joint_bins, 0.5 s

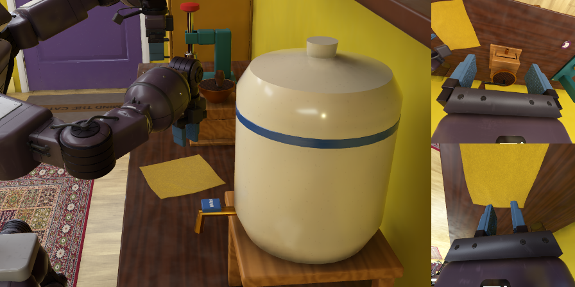R joints 92 51 -57 92 -94 100 -67, 695 -133 1018, -1 0 -100, 81 59 -1, 29. L joints 120 58 -72 98 -70 98 -111, 629 94 1179, 0 0 -100, 0 100 0, 94. Torso joints 167. Camera 649 -1371 1617, 9 89 -45, 100 -10 0

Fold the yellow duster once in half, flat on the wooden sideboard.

129 94 117 71 110 112 157 79 128 128 128 128 128 128 128 255 128
